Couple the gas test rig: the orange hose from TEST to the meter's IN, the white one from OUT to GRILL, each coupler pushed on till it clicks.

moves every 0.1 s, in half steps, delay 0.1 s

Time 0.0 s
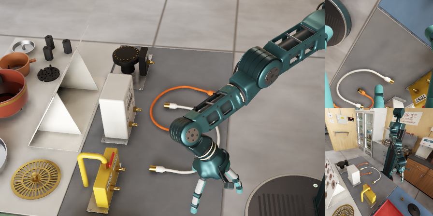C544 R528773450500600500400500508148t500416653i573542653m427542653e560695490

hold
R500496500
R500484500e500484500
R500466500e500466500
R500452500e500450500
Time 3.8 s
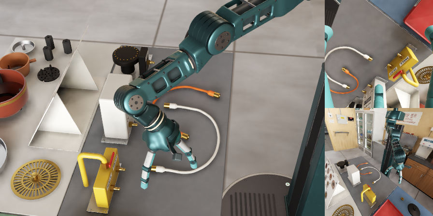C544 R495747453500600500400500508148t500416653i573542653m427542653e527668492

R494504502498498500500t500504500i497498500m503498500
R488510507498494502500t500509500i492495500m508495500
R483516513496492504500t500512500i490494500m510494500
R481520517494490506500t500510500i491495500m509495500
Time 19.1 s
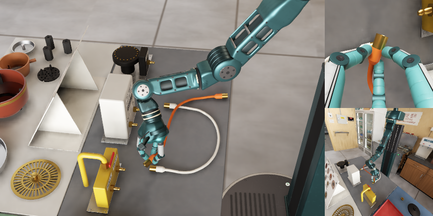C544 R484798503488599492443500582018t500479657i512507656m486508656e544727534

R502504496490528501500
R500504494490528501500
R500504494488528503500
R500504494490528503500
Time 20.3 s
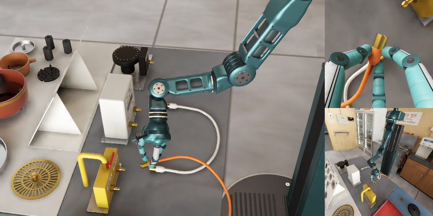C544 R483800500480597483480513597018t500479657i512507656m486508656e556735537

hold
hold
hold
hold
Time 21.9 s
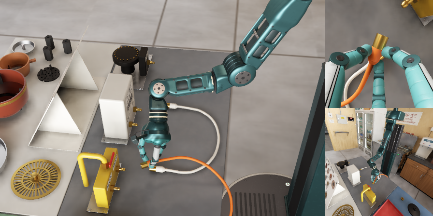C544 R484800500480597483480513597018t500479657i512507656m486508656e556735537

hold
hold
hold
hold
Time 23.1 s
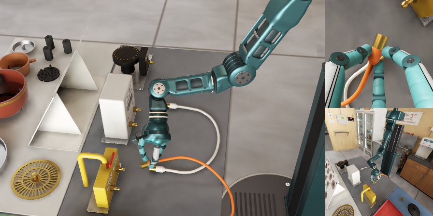C544 R483800500480597483480513597018t500479657i512507656m486508656e556735537

hold
hold
hold
hold
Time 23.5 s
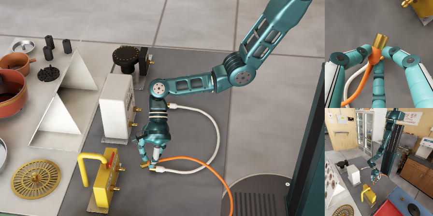C544 R483800500480597483480513597018t500479657i512507656m486508656e556735537

hold
hold
hold
hold
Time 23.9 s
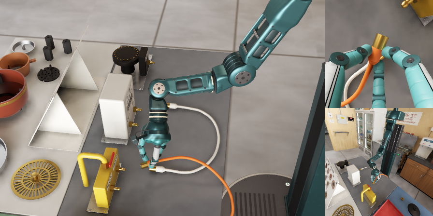C544 R483800500480597483480513597018t500479657i512507656m486508656e556735537

hold
hold
hold
hold
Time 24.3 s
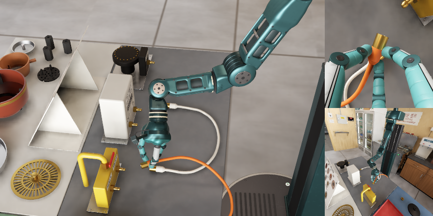C544 R483800500480597483480513597018t500479657i512507656m486508656e556735537

hold
hold
hold
hold
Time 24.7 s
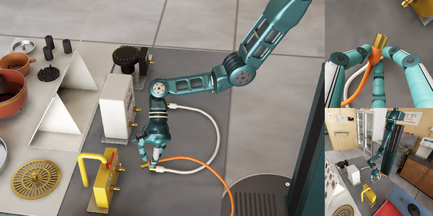C544 R483800500480597483480513597018t500479657i512507656m486508656e556735537

hold
hold
hold
hold
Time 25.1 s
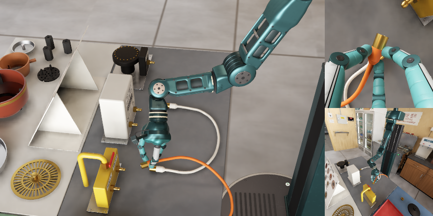C544 R483800500480597483480513597018t500479657i512507656m486508656e556735537

hold
hold
hold
hold
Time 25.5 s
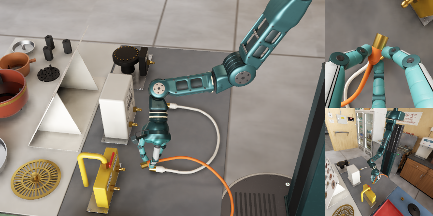C544 R483800500480597483480513597018t500479657i512507656m486508656e556735537

hold
hold
hold
R500492502
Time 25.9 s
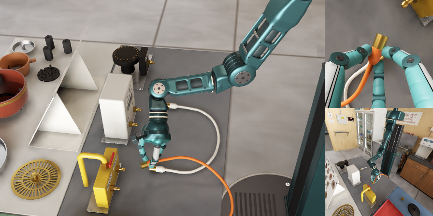C544 R483800500480597483480513597018t500479657i512507656m486508656e556735537

R502484504498502498500
R504472506496504496500
R505464508496506496500
R507454510496506496500
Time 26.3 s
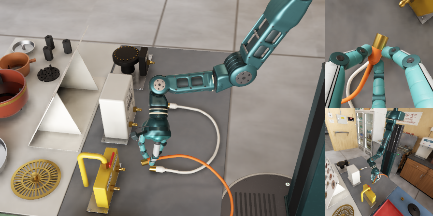C544 R484795501481596482483515597018t500479657i512507656m485508656e557736538

R507448510496508494500
R507444512494508494500
R507444512494508494500
R507444512494508494500
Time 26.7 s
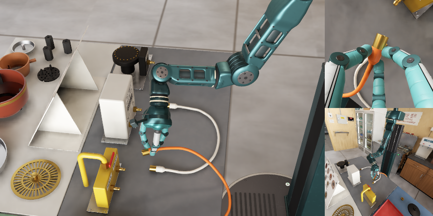C544 R486784504483596479489519598018t500479657i512507656m485508656e559737540

R507442510493510492500
R507444512493510492500
R509442509494508494500
R509444509494508494500
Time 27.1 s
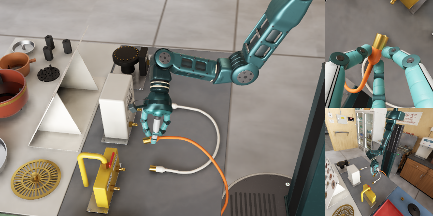C544 R487772506485596476496524597018t500479657i512507656m485508656e559737541

R509444509496508494500
R507448510496508494500
R507456508496506494500
R504468506496504496500
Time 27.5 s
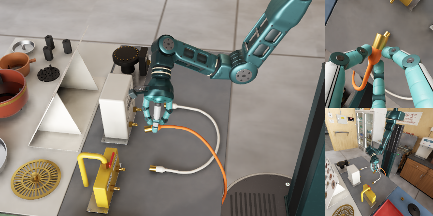C544 R489762507487596474502527596018t500479657i512507656m485508656e558736542

R502478504498502496500
R500488502498502498500
hold
hold
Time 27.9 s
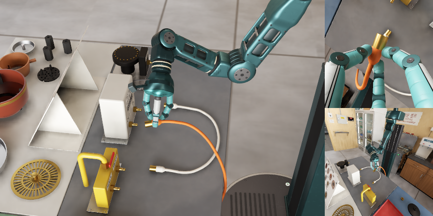C544 R489759508487595472504528596018t500479657i512507656m485509656e557736542

R500500500500500498500
hold
hold
hold
